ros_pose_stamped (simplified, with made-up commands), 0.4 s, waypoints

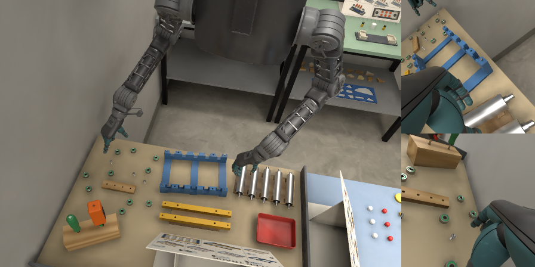R 260 -437 88, -1 1 -100, 91 -42 -1, 72, tips 15 -12 123, 16 105 124, 6 44 75, -10 40 66. L 211 137 81, -1 21 -98, -8 97 21, 39, tips 15 -20 125, 21 -74 125, 4 -74 126, -12 -75 122. Base. Camera 984 84 1211, -62 -13 -78, -27 96 6
right_pose: {position: {x: 0.2603, y: -0.4369, z: 0.0881}, orientation: {x: -0.844, y: -0.537, z: -0.001, w: 0.006}}
right_gripper: {position: 0.0720}
right_thumb: {thumb_x: 0.0151, thumb_y: -0.0123, thumb_z: 0.1230}
right_index: {index_x: 0.0155, index_y: 0.1055, index_z: 0.1238}
right_middle: {middle_x: 0.0059, middle_y: 0.0439, middle_z: 0.0746}
right_ring: {ring_x: -0.0100, ring_y: 0.0403, ring_z: 0.0662}
left_pose: {position: {x: 0.2112, y: 0.1365, z: 0.0805}, orientation: {x: 0.042, y: -0.994, z: -0.105, w: 0.000}}
left_gripper: {position: 0.0391}
left_thumb: {thumb_x: 0.0151, thumb_y: -0.0198, thumb_z: 0.1247}
left_index: {index_x: 0.0209, index_y: -0.0736, index_z: 0.1251}
left_middle: {middle_x: 0.0041, middle_y: -0.0742, middle_z: 0.1256}
left_ring: {ring_x: -0.0124, ring_y: -0.0748, ring_z: 0.1217}
base: {forward: 0.0000, left: 0.0000, turn_left: 0.000}

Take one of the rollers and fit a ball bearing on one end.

right_pose: {position: {x: 0.2600, y: -0.4368, z: 0.0879}, orientation: {x: -0.844, y: -0.537, z: 0.001, w: 0.006}}
right_gripper: {position: 0.0719}
right_thumb: {thumb_x: 0.0149, thumb_y: -0.0119, thumb_z: 0.1231}
right_index: {index_x: 0.0157, index_y: 0.1056, index_z: 0.1242}
right_middle: {middle_x: 0.0059, middle_y: 0.0439, middle_z: 0.0745}
right_ring: {ring_x: -0.0102, ring_y: 0.0400, ring_z: 0.0665}
left_pose: {position: {x: 0.2106, y: 0.1367, z: 0.0805}, orientation: {x: 0.042, y: -0.994, z: -0.104, w: 0.000}}
left_gripper: {position: 0.0396}
left_thumb: {thumb_x: 0.0153, thumb_y: -0.0192, thumb_z: 0.1239}
left_index: {index_x: 0.0209, index_y: -0.0738, index_z: 0.1251}
left_middle: {middle_x: 0.0041, middle_y: -0.0744, middle_z: 0.1257}
left_ring: {ring_x: -0.0124, ring_y: -0.0746, ring_z: 0.1217}
base: {forward: 0.0000, left: 0.0000, turn_left: -0.030}
